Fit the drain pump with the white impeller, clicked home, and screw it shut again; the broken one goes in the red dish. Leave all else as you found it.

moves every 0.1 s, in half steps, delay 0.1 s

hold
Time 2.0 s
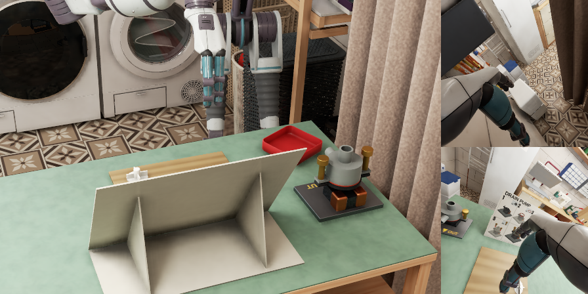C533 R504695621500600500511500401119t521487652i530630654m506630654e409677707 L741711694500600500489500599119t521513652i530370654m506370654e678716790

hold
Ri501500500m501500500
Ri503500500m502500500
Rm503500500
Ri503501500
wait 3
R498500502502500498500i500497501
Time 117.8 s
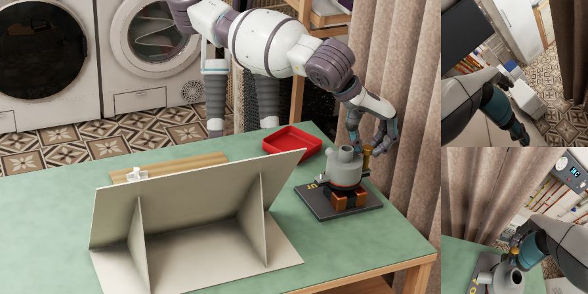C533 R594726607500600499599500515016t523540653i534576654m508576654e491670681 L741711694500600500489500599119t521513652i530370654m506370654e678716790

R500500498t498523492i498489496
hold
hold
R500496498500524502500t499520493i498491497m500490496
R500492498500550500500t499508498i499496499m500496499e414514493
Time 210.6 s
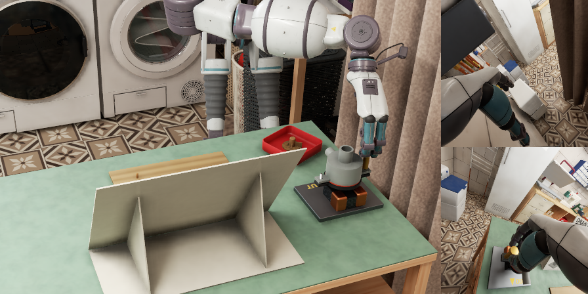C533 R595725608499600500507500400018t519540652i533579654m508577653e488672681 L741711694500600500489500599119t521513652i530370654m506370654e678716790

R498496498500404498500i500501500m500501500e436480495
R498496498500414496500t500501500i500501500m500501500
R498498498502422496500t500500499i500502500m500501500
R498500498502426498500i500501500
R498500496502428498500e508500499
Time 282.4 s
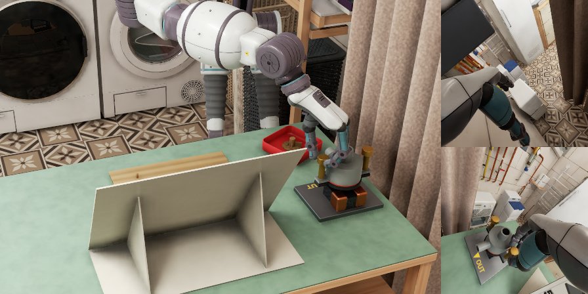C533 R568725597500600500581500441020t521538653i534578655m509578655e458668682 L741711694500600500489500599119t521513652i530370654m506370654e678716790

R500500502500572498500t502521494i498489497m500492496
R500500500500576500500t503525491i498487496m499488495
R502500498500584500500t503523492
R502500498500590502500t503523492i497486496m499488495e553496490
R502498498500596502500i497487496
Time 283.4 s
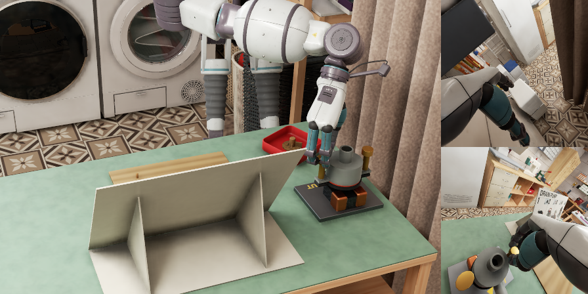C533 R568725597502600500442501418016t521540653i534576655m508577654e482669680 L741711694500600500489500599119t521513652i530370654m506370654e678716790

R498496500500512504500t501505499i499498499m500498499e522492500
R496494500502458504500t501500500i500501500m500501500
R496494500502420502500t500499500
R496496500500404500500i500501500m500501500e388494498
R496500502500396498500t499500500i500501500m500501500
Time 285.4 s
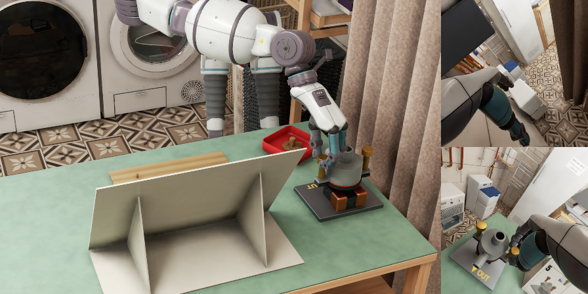C533 R568726597501600500544500410017t521540653i534577655m508577654e457667682 L741711694500600500489500599119t521513652i530370654m506370654e678716790

R502498500500596502500t503522492
R502498500500600502500e588498489
R502498500500602502500
R502498498500602504500t503521493m499490496
R502498500500592504500e617500501
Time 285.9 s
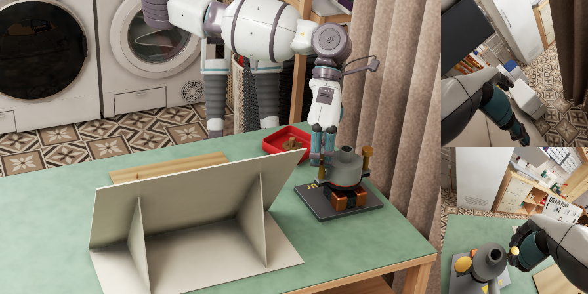C533 R568726597502600500470501405017t521540653i534576654m509577654e474668680 L741711694500600500489500599119t521513652i530370654m506370654e678716790

R500498500502578504500
R500498502502550504500
R500498502502522502500
R500498502500506502500
hold
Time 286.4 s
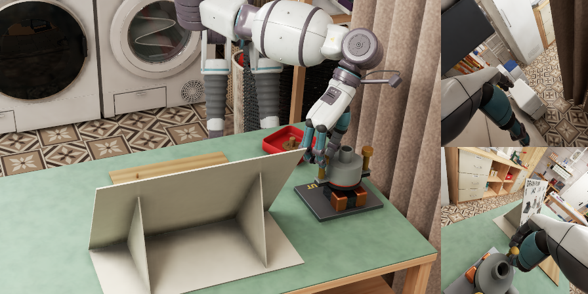C533 R568726597501600500423501436016t521540653i534576654m508576654e494668681 L741711694500600500489500599119t521513652i530370654m506370654e678716790

hold
R498494502500470500500t502519494i498490497m500492497
R498492502500440500500t501508498i499496499m500497499e422492492
R498490502500416500500t500499500i501500500m500500499e396488493
R498490500502406498500i500501500m500501500e390488498
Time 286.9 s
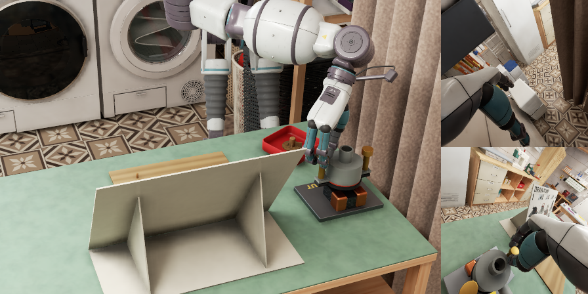C533 R568726597499600500442499418018t521539653i534577655m508577654e488668680 L741711694500600500489500599119t521513652i530370654m506370654e678716790

R498496500502398498500t500499500e389494502
R498500500500396498500i499501500m500501500
R498502500500398498500t500498500i500502500m500502500
R498500500502402496500i500503500m500503500e429488508
R498500500502412496500t500498500m500503500e449480504
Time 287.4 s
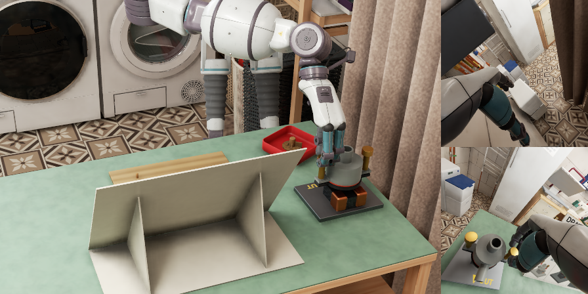C533 R568725597498600500526500404023t521536653i534579655m508579654e463666681 L741711694500600500489500599119t521513652i530370654m506370654e678716790

R498496498500422496500m500501500
R498502500500428496500t500502500i500497500m501499500
R500502498502430496500t500505500i500494500m501496500
R500506498502436496500m501496500
R500504498502480496500t500504500i500499499m500495500
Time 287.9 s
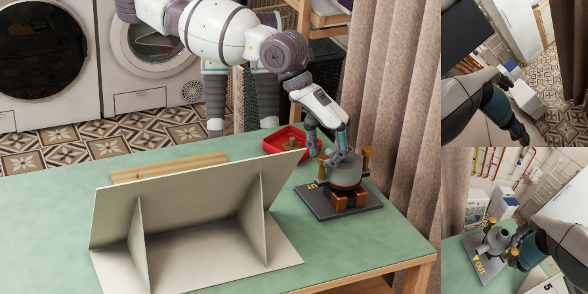C533 R568725597499600499581501441021t521537653i534578655m509579654e457665681 L741711694500600500489500599119t521513652i530370654m506370654e678716790

R500504500500530498500t501507498i499496498m500498499
R500500500500562500500t502517495i498491497m499494497
R502500502500570500500t503525491i498486496m499490495
R502500502500572500500
R502500500500578500500t503524492i498486496m500490496
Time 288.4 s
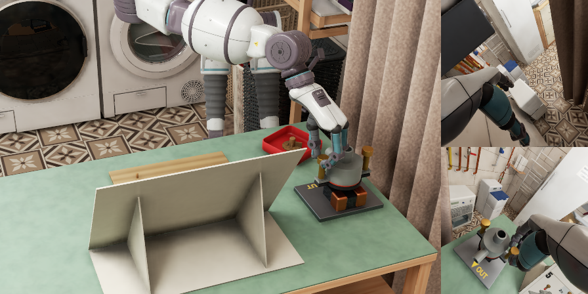C533 R568726597500600501557500418017t521540653i534576654m508577654e457665681 L741711694500600500489500599119t521513652i530370654m506370654e678716790

R502500500498586500500t504523492m500489496
R502500500498594502500
R502500500500600502500e588500489
R502500498502602504500t503522493i497487496m499491496
R502500498502602504500
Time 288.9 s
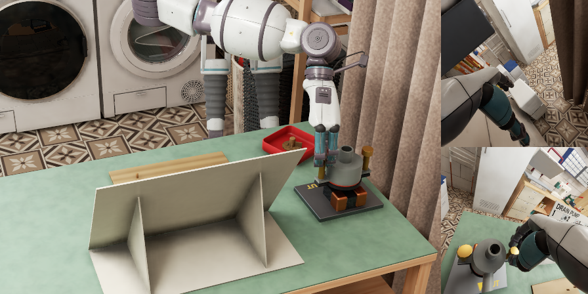C533 R568726597502600500489500401016t521540653i535576655m509577654e468666680 L741711694500600500489500599119t521513652i530370654m506370654e678716790

R502500500500594504500t503521493i498489496m500492497e617502501
R500500500500582504500t503518495i498490497m500494498
R500498500500536504500t502508498i499496499m500497499
R500494500502478504500t501500500i499500500m499500500
R498492500502430502500t500499500i500501500e420490493
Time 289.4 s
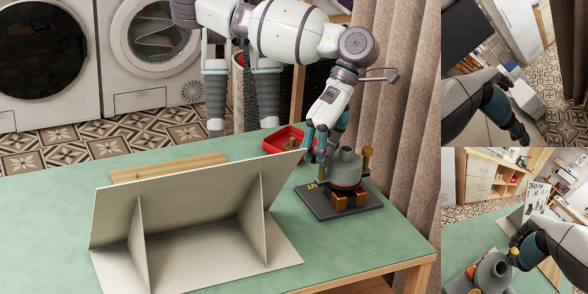C533 R568725597501600499428500431017t520539653i534576655m508577654e491667680 L741711694500600500489500599119t521513652i530370654m506370654e678716790

R496494500500408500500t500499500m500501500e392488496
R496498502500400498500i500501500
R498500502500398498500t500499500i500502500m500502500e393496506
R498500502502400498500t500497499i500504499m500503499
R498500500502404498500e427488508
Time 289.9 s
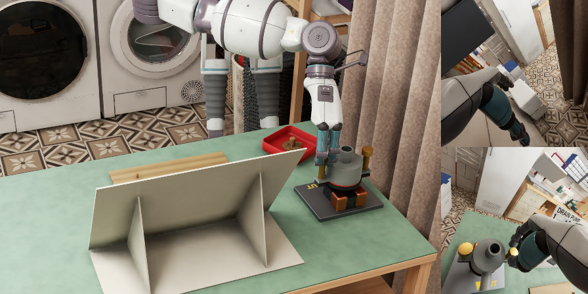C533 R568725597499600500503500400022t521536653i534579655m508579654e468665680 L741711694500600500489500599119t521513652i530370654m506370654e678716790

R498498498502412496500t500498500i500502500m500502500e445484506
R498498498500422496500i500502500
R498502500500428496500m501500501
R498504500502430496500t501503500i499497500m501498501
R498504498502430496500t501505500m501496500
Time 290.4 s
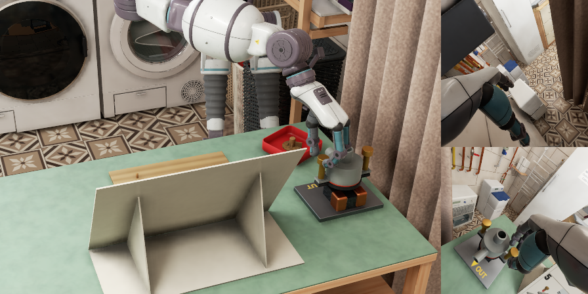C533 R568725597499600499569500427028t521534653i534582654m509581654e457663681 L741711694500600500489500599119t521513652i530370654m506370654e678716790

R498506498502454496500i500496500m500495500
R500506500500506498500t500504500i500495500m500499500
R502502502500550500500t500502500i500499500m500499500
R502500502500568500500t501511497i499495499m500495498
R502500500500570500500t503521493i498491496m499490495
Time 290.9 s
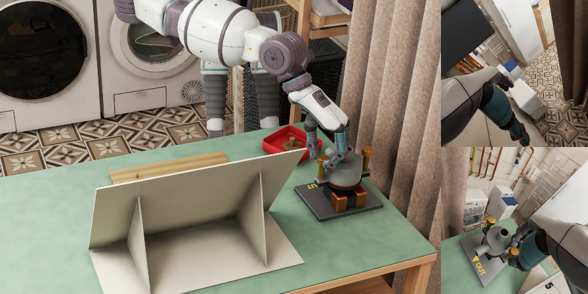C533 R568726597500600500571500430020t521538653i534578655m509579655e456665681 L741711694500600500489500599119t521513652i530370654m506370654e678716790

R502500500500574500500t503524492i498489496m499488495
R502500500500582500500t503524492i498488496m499487495
R502498500500588500500
R502498498498596502500e572500490
R502500498500600502500
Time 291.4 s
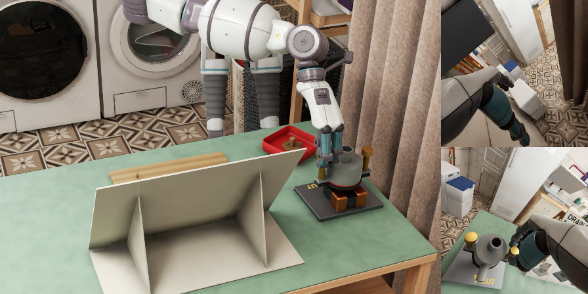C533 R568726597501600501517501401017t522540653i533577654m508577654e462665680 L741711694500600500489500599119t521513652i530370654m506370654e678716790

R502500498500602504500
R502500498500600504500e619502499
R502500500500590504500
R500498500500568504500t501517495i499492498m500492497
R500496500500514504500t500505499i500498499m500498499
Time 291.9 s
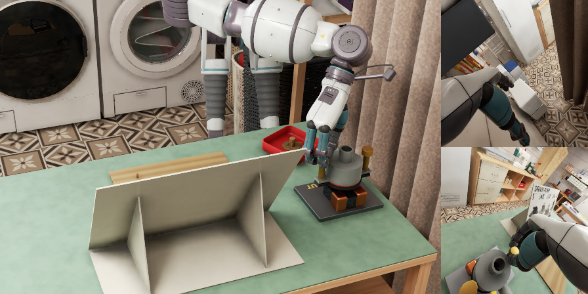C533 R568726597501600500432501426016t522540653i533577654m508577654e487666679 L741711694500600500489500599119t521513652i530370654m506370654e678716790

R498492500500458502500t500499500i500501500m500501500e452488495
R498492502500420500500e404486494
R496492502500404500500t500499500i500501500e390488498
R498500502500398500500i500501500m500501500e389496504
R498500500500398498500t500498500i500503500m500503500
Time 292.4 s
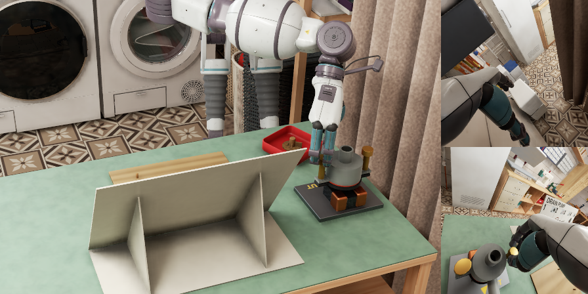C533 R568725597499600500475500403021t522538653i534579654m508578654e477664679 L740711694500600500489500599119t521513652i530370654m506370654e678716790

R498500500502402496500e415498509
R498500500502408496500i500501500e433484507
R496496498500416496500t500499500
R496498498500424496500t500499500
R496502498502428496500t500501500m501499500
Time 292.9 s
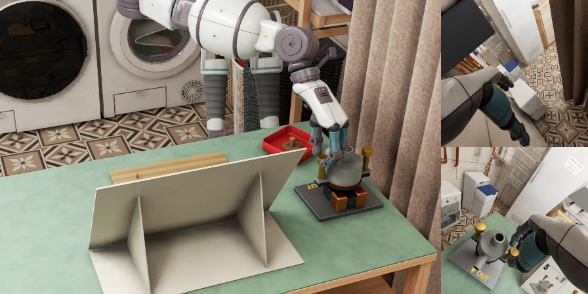C533 R568724597498600499553500415025t522536653i534581654m508581654e458662681 L741711694500600500489500599119t521513652i530370654m506370654e678716790

R500506498502430496500t500505500i500496500m501495500e502512502
R500508498502436496500
R500506498500476498500t500504500i500496500m500499500
R500504500500526498500t500503499i500499500m500499499e492508503
R500500502500560500500t501513496i499495498m499495497
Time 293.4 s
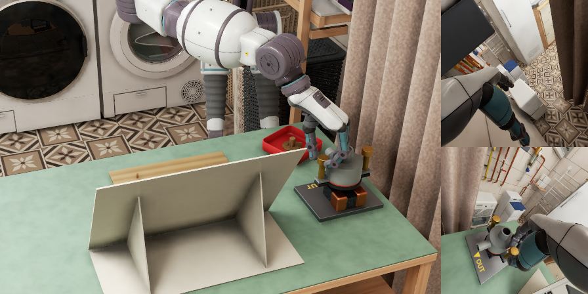C533 R568726596500600500583500444020t522538654i534578655m509579655e458664681 L741711694500600500489500599119t521513652i530370654m506370654e678716790

R502500502500570498500t502522493i498491497m499489496
R502500500500572500500t503524491i498489496m499488495
R502498500500576500500t504524492i498488497m500488496
R502498500500584502500i498488496e541494490
R504498498500592502500
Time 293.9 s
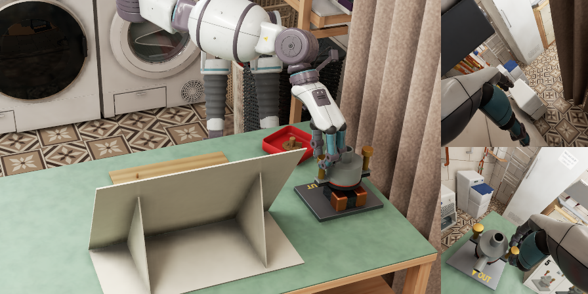C533 R568726597501600501534500406017t521541653i534577654m509578654e458664681 L741711694500600500489500599119t521513652i530370654m506370654e678716790

R504498498500598502500m499488495
R504498498500602502500e599502493
R504498498500602504500
R504498500500596504500e619500501
R502498500500586504500
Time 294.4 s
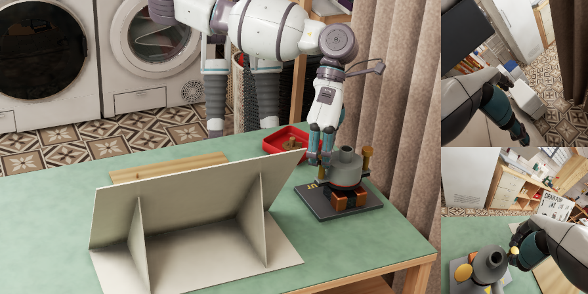C533 R568726597501600500451501413016t521540653i534577654m509577654e478665679 L741711694500600500489500599119t521513652i530370654m506370654e678716790

R502498500500562504500
R502498502500530504500
R500498502500508502500
hold
Rt502516495i498492498m500493498
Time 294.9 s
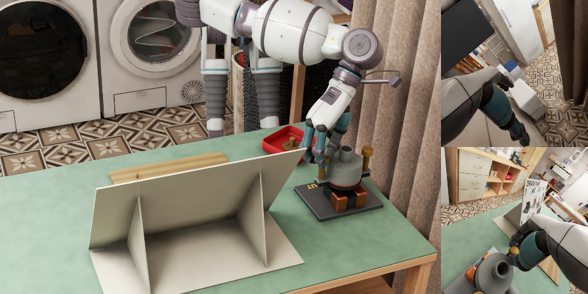C533 R568726597500600500423500436016t522540653i534577654m509577654e494666680 L741711694500600500489500599119t521513652i530370654m506370654e678716790

hold
R500498500500496500500t501513496i499494498m500494498
R500496500500472500500t500504499i500497499m500498499
R498492498500444500500t500499500i500499500m500500499e428488492
R496492498500420500500i500500499e400484491
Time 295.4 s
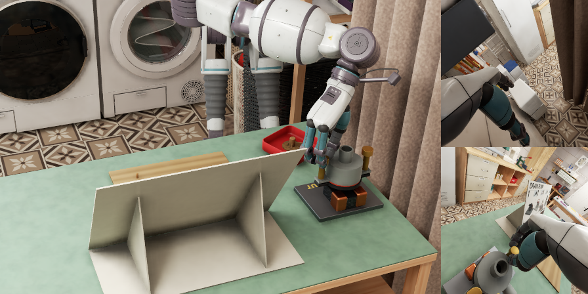C533 R568726597500600500432500427018t522539653i534578654m509578655e492666680 L741711694500600500489500599119t521513652i530370654m506370654e678716790

R496492500500406498500i500501500m500500499e388486496
R496500502502400498500t500501500i500502500m500501500e387494504
R496500500502398498500t500498499i500503500m500503500
R498500500500402496500i500503500m500503500
R498502500500408496500i500501500e429488508
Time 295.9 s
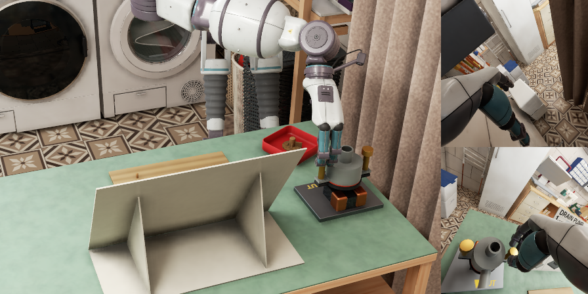C533 R568725597498600500509500400023t522537653i534580654m509580654e467663679 L741711694500600500489500599119t521513652i530370654m506370654e678716790

R498500500500416496500t500498500
R498498498502424496500
R498502498502428496500t500499501m500500501e483506504
R498504498502430496500t500503501i500497501m500497501e496500500
R498506496500434496500i500496500m500496500
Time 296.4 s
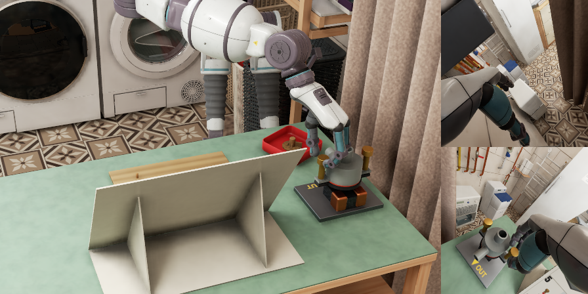C533 R568725597499600499572500430027t522534653i534581654m509582654e457661681 L741711694500600500489500599119t521513652i530370654m506370654e678716790

R498506498502468498500t500505500i500495500m500495500e508504499
R500504500502518498500t500501500i500498500m500499500e496476498
R502498502500552498500t500510497i499494498m500496498
R500500502500564498500t502520494i498490497m500492496
R500500502500566500500t503525491i498488496m500489495
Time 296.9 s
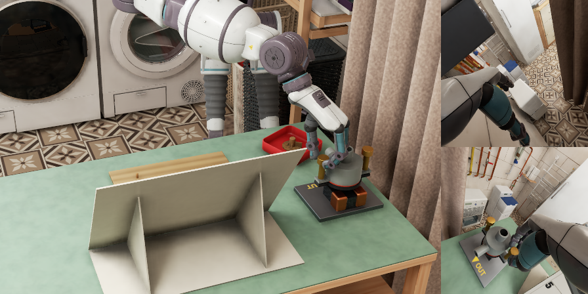C533 R568726597500600500571500429018t521539653i534577655m509577654e456658680 L741711694500600500489500599119t521513652i530370654m506370654e678716790

R502500500500570500500e519480494
R502500500500576502500t504524492i498487496m499488495
R502500500500582502500
R502500498500592502500i497487496e570500489
R502500498500598502500
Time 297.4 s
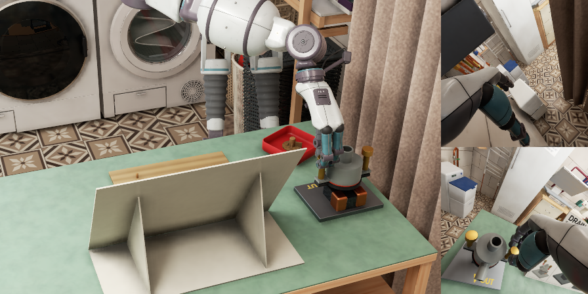C533 R568726597501600501520500402016t521540653i535576655m509577654e462655679 L741711694500600500489500599119t521513652i530370654m506370654e678716790

R502500498500602504500e605502493
R502500498500602504500t504523492m500490496
R502498498500594504500
R502498500500576504500t503518494i498491497m500493497e600508507
R500496500500524504500t501507498i499497499m500497499
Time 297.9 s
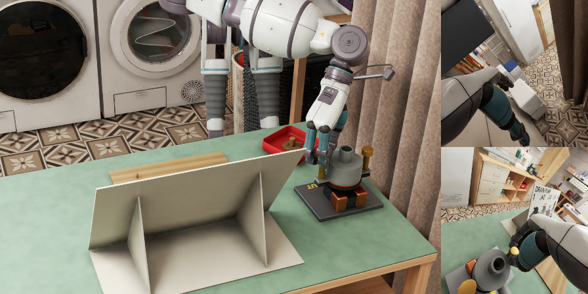C533 R568726597501600500434501425016t521539653i534576655m509576654e486657678 L741711694500600500489500599119t521513652i530370654m506370654e678716790

R500492500500466502500t500499500i500501500m499500500
R498490500502424500500m500501500e414482495
R496490500502406500500i500501500e396480497
R498496500500398500500t500500499m500501500e391486502
R500504502500398498500t500498500i500503500m500503500
